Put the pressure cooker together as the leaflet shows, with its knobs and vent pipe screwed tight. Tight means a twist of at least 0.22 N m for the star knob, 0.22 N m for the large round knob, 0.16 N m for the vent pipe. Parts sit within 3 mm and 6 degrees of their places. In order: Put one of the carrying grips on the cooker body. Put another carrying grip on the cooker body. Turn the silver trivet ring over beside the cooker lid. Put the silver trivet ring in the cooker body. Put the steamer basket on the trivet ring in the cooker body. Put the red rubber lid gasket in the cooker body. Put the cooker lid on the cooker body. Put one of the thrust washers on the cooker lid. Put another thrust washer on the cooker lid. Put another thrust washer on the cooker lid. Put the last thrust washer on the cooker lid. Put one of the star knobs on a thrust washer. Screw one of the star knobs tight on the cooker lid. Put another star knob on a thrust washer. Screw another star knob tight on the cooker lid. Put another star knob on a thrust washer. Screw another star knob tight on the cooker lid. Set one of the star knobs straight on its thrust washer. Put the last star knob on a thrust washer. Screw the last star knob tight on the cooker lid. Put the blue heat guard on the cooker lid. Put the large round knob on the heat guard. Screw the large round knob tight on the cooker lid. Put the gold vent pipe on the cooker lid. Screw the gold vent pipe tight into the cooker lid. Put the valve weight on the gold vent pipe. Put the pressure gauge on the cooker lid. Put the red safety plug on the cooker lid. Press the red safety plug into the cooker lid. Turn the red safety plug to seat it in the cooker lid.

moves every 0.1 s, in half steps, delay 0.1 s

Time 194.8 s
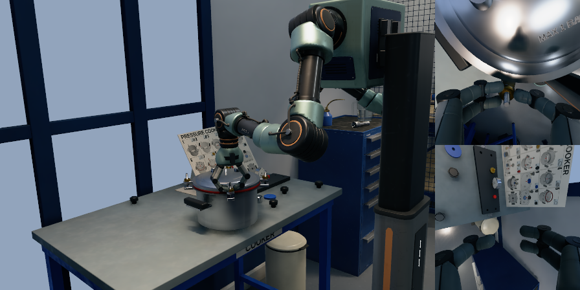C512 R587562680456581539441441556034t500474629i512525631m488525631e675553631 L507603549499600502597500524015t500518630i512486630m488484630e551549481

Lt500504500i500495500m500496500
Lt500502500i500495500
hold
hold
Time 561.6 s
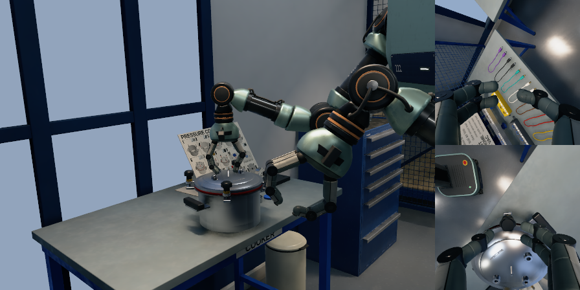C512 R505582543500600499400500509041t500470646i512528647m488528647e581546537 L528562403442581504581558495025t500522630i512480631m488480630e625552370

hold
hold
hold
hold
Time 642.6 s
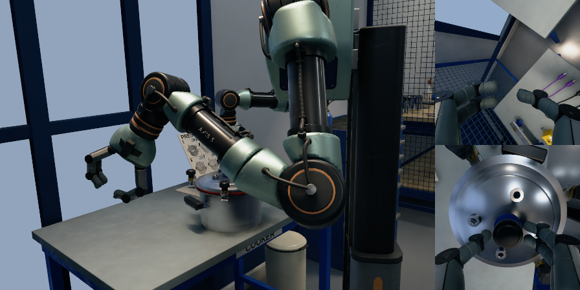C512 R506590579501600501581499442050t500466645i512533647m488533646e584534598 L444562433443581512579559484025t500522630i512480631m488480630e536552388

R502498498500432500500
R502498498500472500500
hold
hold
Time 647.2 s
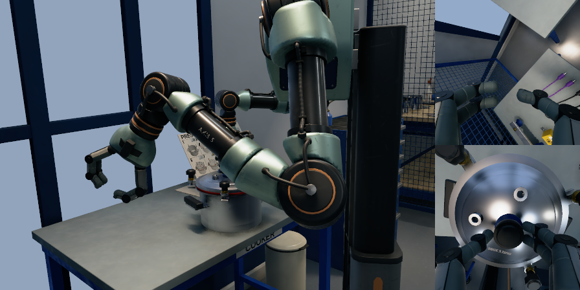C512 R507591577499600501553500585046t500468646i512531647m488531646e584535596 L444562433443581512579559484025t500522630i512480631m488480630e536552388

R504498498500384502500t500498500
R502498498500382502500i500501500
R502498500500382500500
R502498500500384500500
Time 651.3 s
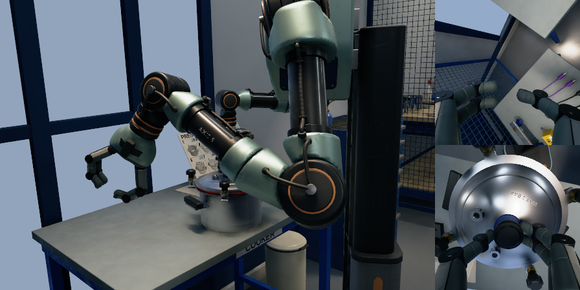C512 R507591580501600499440500420037t500473645i512527646m488528646e584534597 L444562433443581512579559484025t500522630i512480631m488480630e536552388

R502498498500618500500
R502498498502622500500
R502498498502620500500
R502498498500620500500
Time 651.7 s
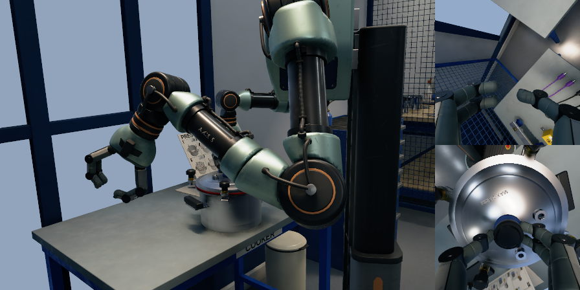C512 R508591579500600499400500493037t500473645i512527646m488528646e584534597 L444562433443581512579559484025t500522630i512480631m488480630e536552388

R502498498500620500500
R502498498500620500500
R502498498500612500500
R502498498500570500500
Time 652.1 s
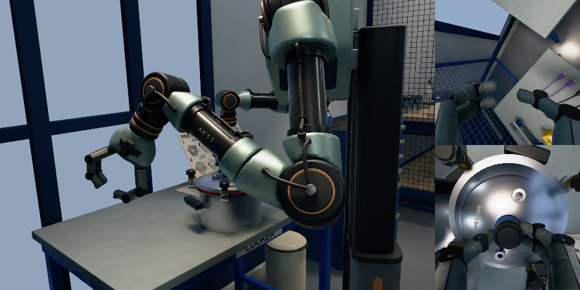C512 R508591578499600499430500572037t500473645i512527646m488528646e584534597 L444562433443581512579559484025t500522630i512480631m488480630e536552388

hold
hold
R502498498500500500500
hold
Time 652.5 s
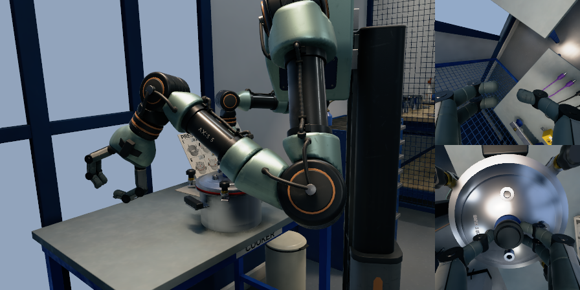C512 R508591578499600500447500585037t500473645i512527646m488528646e584535596 L444562433443581512579559484025t500522630i512480631m488480630e536552388

hold
Rt500514496i500489497m500488497
Rt500521492i500484495m500482495
R502498500500502500500t500522492i500483495
Rt500523492i500482495m500481495
R502498498500504500500
R504498498500506500500
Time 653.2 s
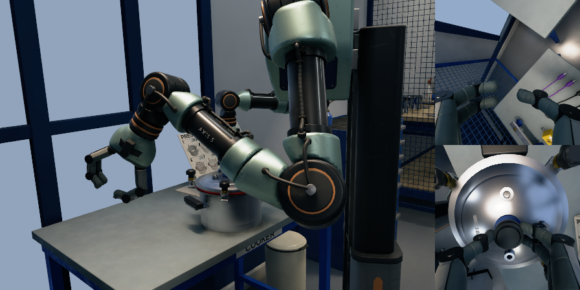C512 R508591578499600500447500585036t500473645i512526646m488527646e584535596 L444562433443581512579559484025t500522630i512480631m488480630e536552388

R504498498500508500500
R504498498500512500500
R504498498500516500500
R504498498500516500500
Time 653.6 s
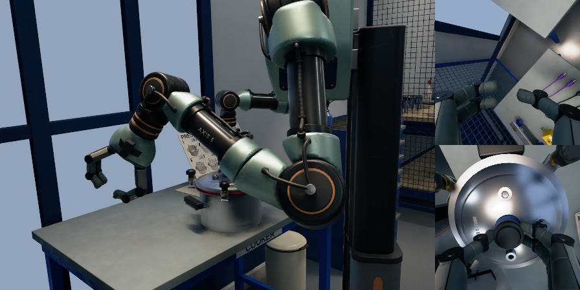C512 R508591578499600500453499588036t500473645i512526646m488527646e584535596 L444562433443581512579559484025t500522630i512480631m488480630e536552388

R502498498500512500500
hold
hold
R504498498498510500500
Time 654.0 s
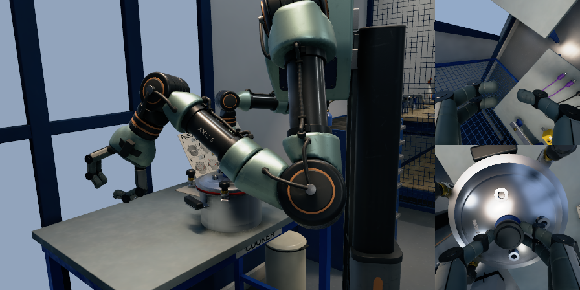C512 R508591578499600500460499592036t500474645i512526646m488527646e584535596 L444562433443581512579559484025t500522630i512480631m488480630e536552388

R504498498498522500500
R504498498500528500500
R504498498500528500500
R502498498500528500500
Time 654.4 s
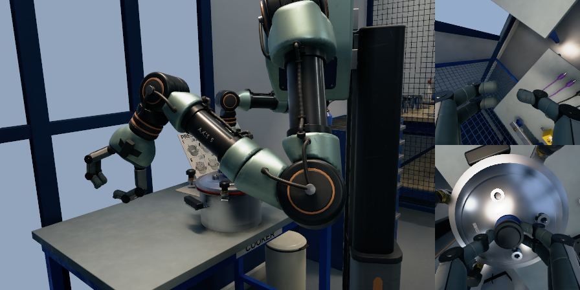C512 R508591578499600500472500596036t500474645i512526646m488527646e584534597 L444562433443581512580558484025t500522630i512480631m488480630e536552388

R502496498500526500500
R502496498500516500500
hold
hold
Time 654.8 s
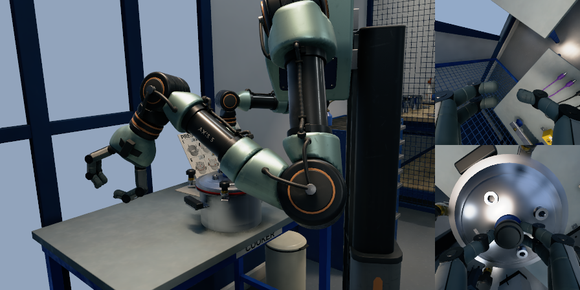C512 R508591578499600500489500599036t500474645i512526646m488527646e584535596 L444562433443581512579559484025t500522630i512480631m488480630e536552388

hold
hold
R504498500500512500500
R504498500500522500500
R502498500500528500500
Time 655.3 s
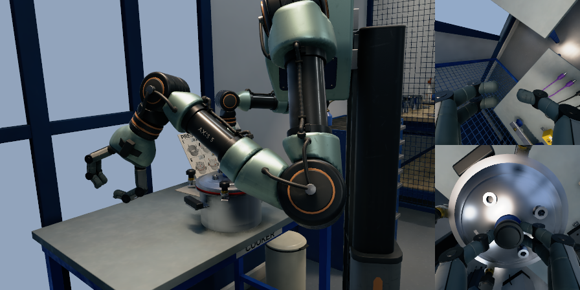C512 R508591578499600500494500600036t500473645i512526646m488527646e584535596 L444562433443581512579559484025t500522630i512480631m488480630e536552388

R502498500500528500500
R502498500500528500500
R502498498500526500500
R502498498500518500500
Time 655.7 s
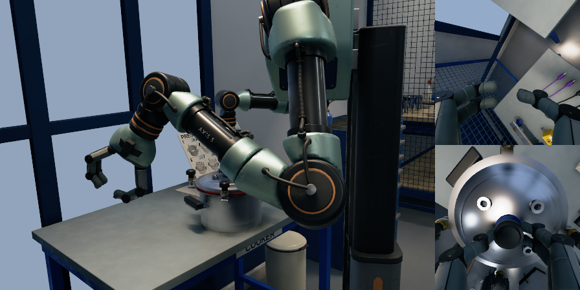C512 R507591577499600501514499599036t500473645i512526646m488527646e584535596 L444562433443581512579559484025t500522630i512480631m488480630e536552388

hold
hold
R504498498500510502500
R504498498500522502500
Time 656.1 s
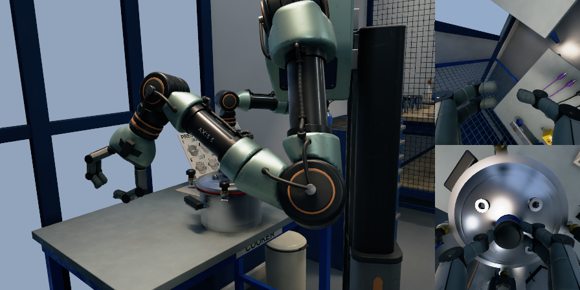C512 R507591577499600501520499598036t500473645i512526646m488527646e584535596 L444562433443581512579559484025t500522630i512480631m488480630e536552388

R502498498500528500500
R502498498500528500500
R502498498500528500500
R502498498500526500500
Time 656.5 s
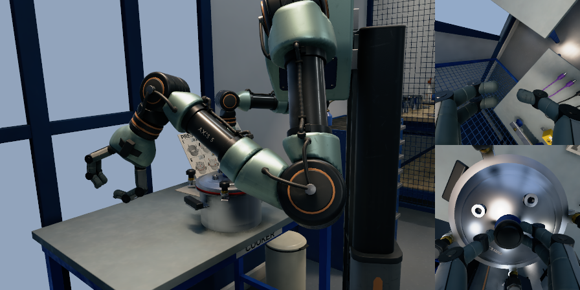C512 R507591577499600501538499592036t500473645i512526646m488527646e584535596 L444562433443581512579559484025t500522630i512480631m488480630e536552388

R502498498500516500500
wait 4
Rt500521492i500483495m500481494
hold
hold
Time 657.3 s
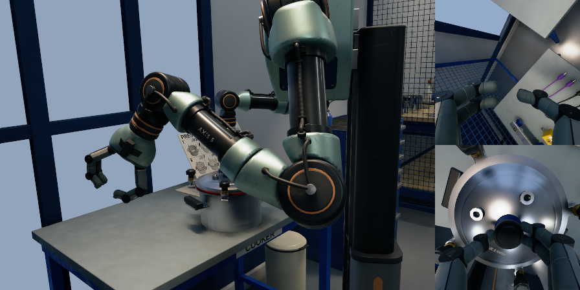C512 R507591577499600501547499588036t500473645i512526646m488527646e584535596 L444562433443581512579559484025t500522630i512480631m488480630e536552388

R504498496500512500500
R504498496500524500500
R504498496500528500500
R504498496500528500500
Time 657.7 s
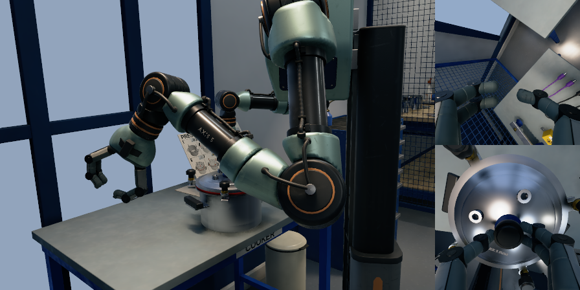C512 R507591577499600501556499583036t500473645i512526646m488527646e584535596 L444562433443581512579559484025t500522630i512480631m488480630e536552388

R504498496500528500500
R504498498498526500500
R504498498498516500500
R504498496500506500500
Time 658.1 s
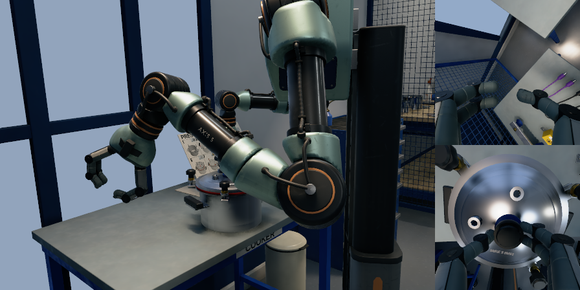C512 R507591577500600501570500571036t500473645i512526646m488527646e584535596 L444562433443581512579559484025t500522630i512480631m488480630e536552388

Rt500523492i500482495m500481494
hold
R502498496500502500500
R502498496500514500500
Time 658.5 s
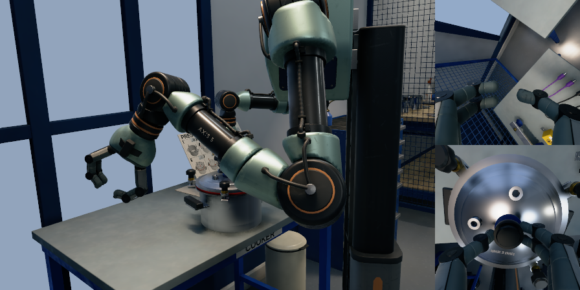C512 R507591577500600501571499570036t500473645i512526646m488527646e584535596 L444562433443581512579559484025t500522630i512480631m488480630e536552388

R502498498500528502500
R502498498500534502500
R504496498500534500500t500518494
R502498498500522500500t500517494i500487496m500488497
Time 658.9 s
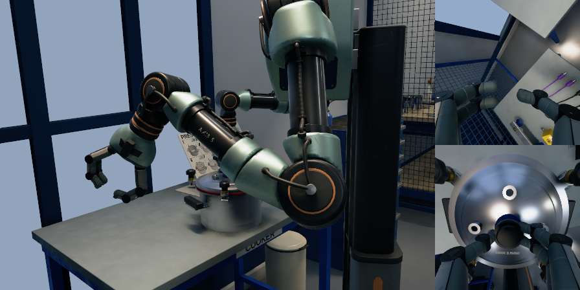C512 R506591577499600501583500556029t500477644i512523646m488523645e584535596 L444562433443581512579559484025t500522630i512480631m488480630e536552388

Rt500516495i500488497m500489498
Rt500515495i500489497m500490498
Rt500514495i500489497
Rt500511497i500491498m500492498
Rt500504499i500497499m500497499
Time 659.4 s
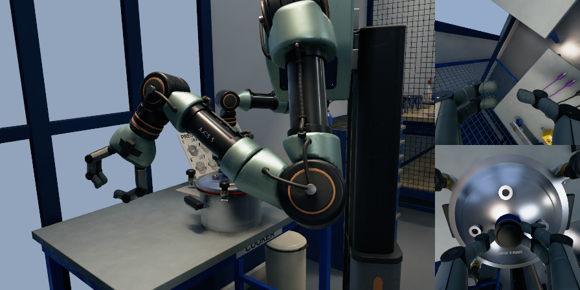C512 R506591577500600502587500550034t500474645i512526647m488526646e584535596 L444562433443581512579559484025t500522630i512480631m488480630e536552388

Rt500500499i500499500m500500499
Rt500499500i500501500m500501500
Rt500498500i500502500m500502500
Rt500498500i500503500m500503500
R502498498t500494500i500506500m500506500
Rt500493500i500506499m500506500
Rt500496500i500503499m500503500
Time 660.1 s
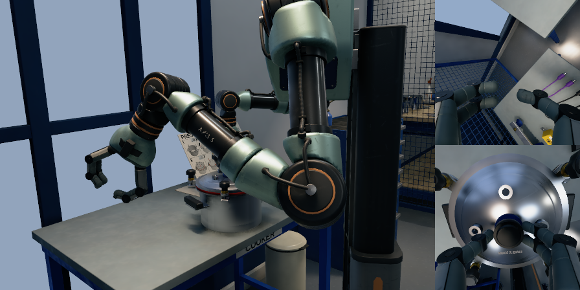C512 R506591577500600501587500550044t500469645i512531647m488531646e584535596 L444562433443581512579559484025t500522630i512480631m488480630e536552388

hold
Ri500499500
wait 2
R504498498500454500500
R504498498500408500500
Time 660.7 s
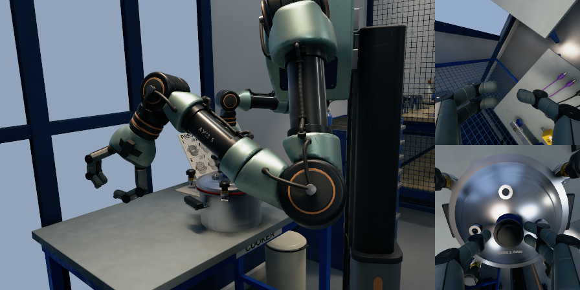C512 R506591577499600501585500552051t500465645i512533646m488534646e584535596 L444562433443581512579559484025t500522630i512480631m488480630e536552388

R504498498500386500500
R502500498500382500500
R502500498500384500500
R502498500500386500500
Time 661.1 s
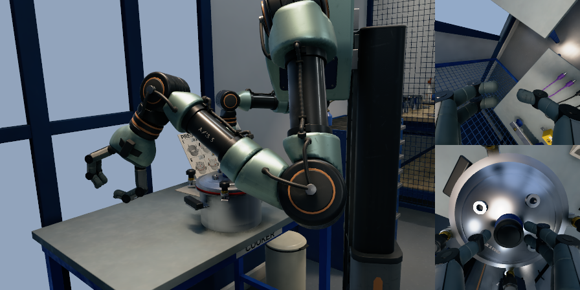C512 R508591577499600501520500598051t500465645i512533646m488534646e584535596 L444562433443581512579559484025t500522630i512480631m488480630e536552388

R502498500500382500500
R502498500500384500500
R504498498500384500500
R504498498500384500500
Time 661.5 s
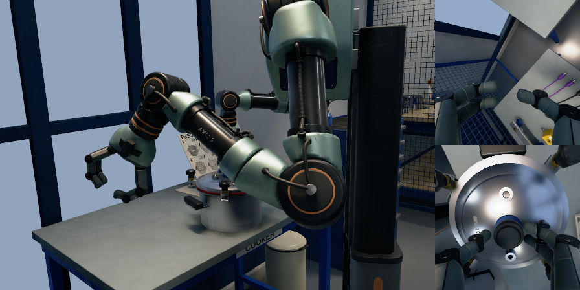C512 R508591578499600500440500580051t500465645i512533646m488534646e584535596 L444562433443581512579559484025t500522630i512480631m488480630e536552388

R504500500500384500500
R502500500500384500500
R502498500500384500500
R502498500500386500500
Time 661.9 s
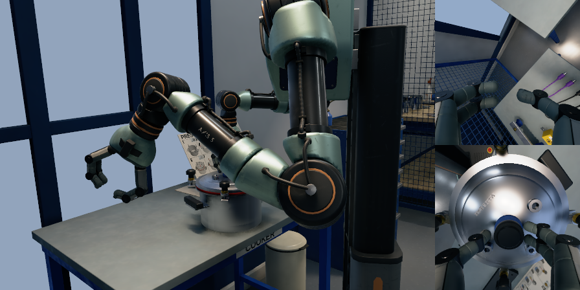C512 R508591579500600499400500509051t500465645i512533646m488534646e585535596 L444562433443581512579559484025t500522630i512480631m488480630e536552388

R502498500500384500500
R500498500500384500500
R500498500500384500500
R500498500500384500500
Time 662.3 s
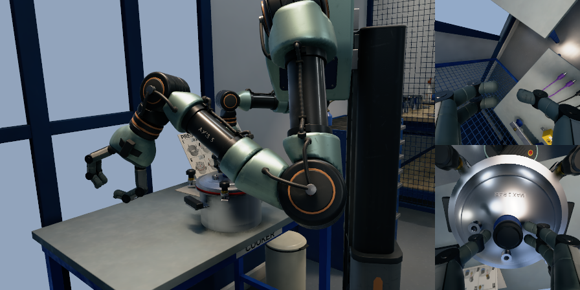C512 R507591580501600499427500432051t500465645i512533646m488534646e584534597 L444562433443581512579559484025t500522630i512480631m488480630e536552388

R500498500500386500500
R500498500500390500500
R502498498500430500500
R502498498500474500500
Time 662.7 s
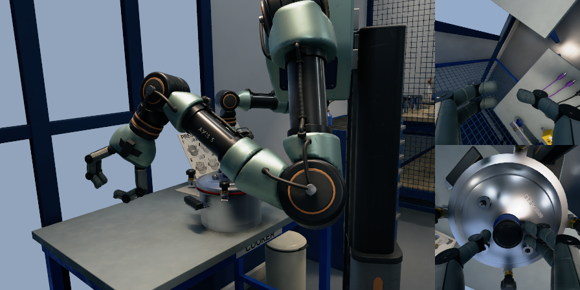C512 R506591580502600500496500400051t500465645i512533646m488534646e584535597 L444562433443581512579559484025t500522630i512480631m488480630e536552388

R502498498500496500500
hold
Rt500504500i500496500m500496500
R502500500t500505500m500495500
R502500502t500505500i500495500
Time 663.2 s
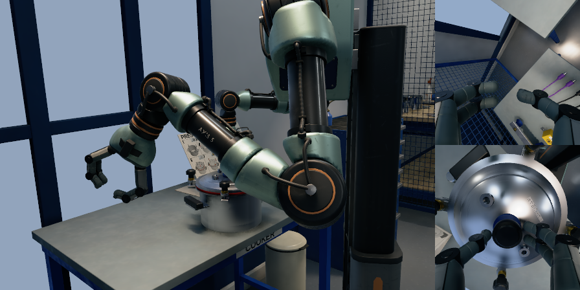C512 R506591579502600500501500400047t500467645i512532646m488532646e584535596 L444562433443581512579559484025t500522630i512480631m488480630e536552388

Rt500505500i500496500m500495500
Rt500505500i500496500m500495500
Rt500501500i500501500
Rt500503499i500498500m500499500
Rt500506498i500496499m500497499
Rt500507498i500494499m500496499
Ri500495499
Rt500507499i500494499m500495499
Rt500512497i500490498m500491498
Rt500520494i500485496m500485496
R504498498t500523492i500483495m500483495
R504498498500502500500t500523492i500481495m500482495
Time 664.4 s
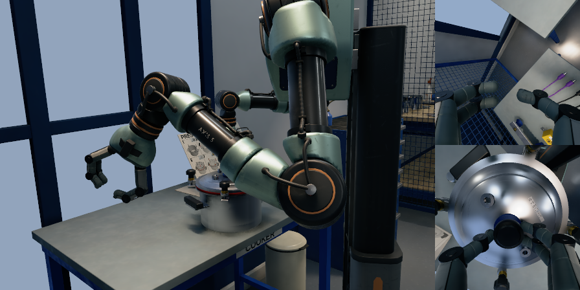C512 R506591580502600500501500400037t500473645i512527646m488527646e584534597 L444562433443581512579559484025t500522630i512480631m488480630e536552388

R504498498500504500500t500523491
R504498498500504500500
R504498498500506500500i500482495
R504498498500510500500
